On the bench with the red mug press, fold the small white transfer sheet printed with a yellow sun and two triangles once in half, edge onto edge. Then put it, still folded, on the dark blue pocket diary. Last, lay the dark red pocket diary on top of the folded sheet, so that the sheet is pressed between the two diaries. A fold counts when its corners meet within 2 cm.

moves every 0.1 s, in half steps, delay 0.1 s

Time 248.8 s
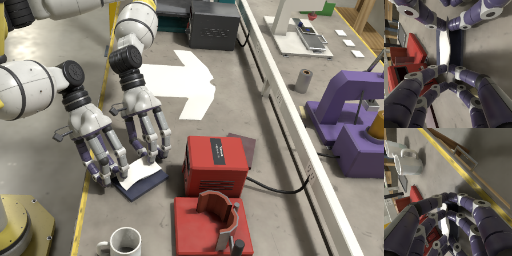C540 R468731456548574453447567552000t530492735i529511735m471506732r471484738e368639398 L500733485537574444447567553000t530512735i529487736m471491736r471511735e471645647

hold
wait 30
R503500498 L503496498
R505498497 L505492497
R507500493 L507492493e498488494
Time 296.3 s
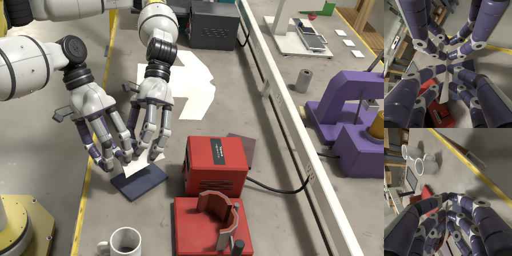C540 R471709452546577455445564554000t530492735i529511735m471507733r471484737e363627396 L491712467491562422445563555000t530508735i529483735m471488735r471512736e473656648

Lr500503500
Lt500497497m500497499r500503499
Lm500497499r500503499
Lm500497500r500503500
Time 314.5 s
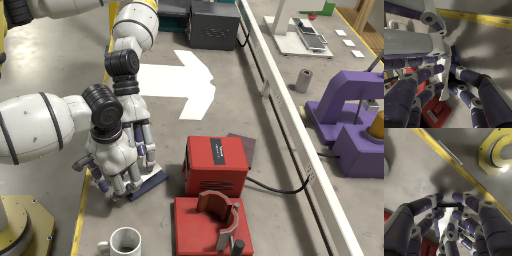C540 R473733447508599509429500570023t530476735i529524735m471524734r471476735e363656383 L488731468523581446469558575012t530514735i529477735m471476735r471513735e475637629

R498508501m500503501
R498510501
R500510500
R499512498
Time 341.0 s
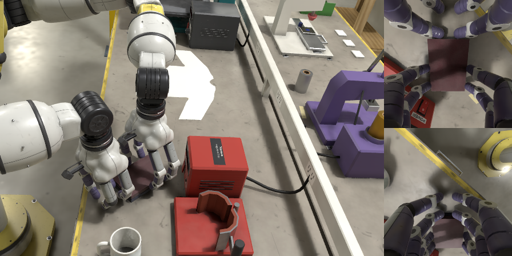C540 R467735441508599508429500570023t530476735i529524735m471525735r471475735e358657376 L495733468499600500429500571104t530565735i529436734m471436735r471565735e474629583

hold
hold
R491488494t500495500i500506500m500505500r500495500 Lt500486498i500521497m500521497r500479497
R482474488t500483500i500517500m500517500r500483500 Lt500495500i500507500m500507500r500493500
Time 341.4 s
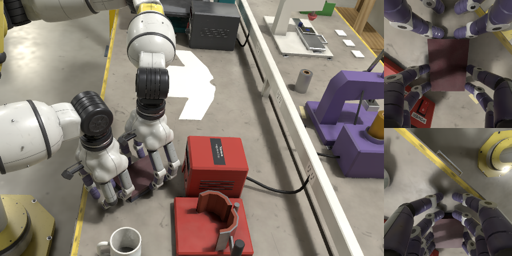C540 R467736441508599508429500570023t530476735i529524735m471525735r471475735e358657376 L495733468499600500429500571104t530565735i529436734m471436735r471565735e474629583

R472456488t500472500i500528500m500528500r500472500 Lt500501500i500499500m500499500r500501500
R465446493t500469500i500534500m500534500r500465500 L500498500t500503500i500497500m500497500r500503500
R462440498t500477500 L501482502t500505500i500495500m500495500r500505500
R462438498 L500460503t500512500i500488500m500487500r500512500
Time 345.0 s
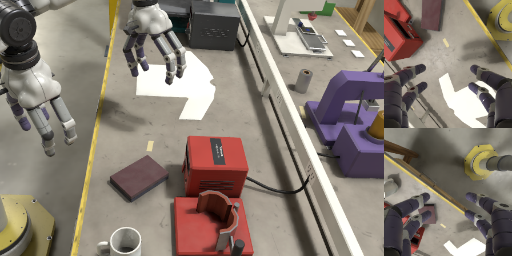C540 R424686451508599508429500570103t530435735i529564735m471565735r471436734e337629362 L495684539520597485421525556129t530577735i529423735m471423735r471578735e455622666

hold
hold
hold
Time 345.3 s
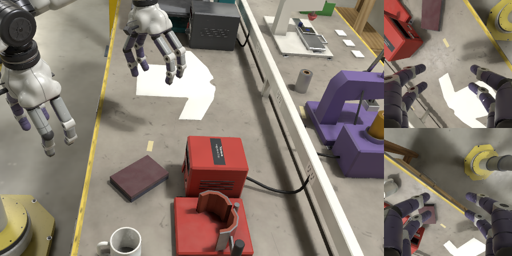C540 R424685451508599508429500570103t530435735i529564735m471565735r471436734e337629362 L495684539520597485421525556129t530577735i529423735m471423735r471578735e455622666

hold
hold
hold
hold
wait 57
done
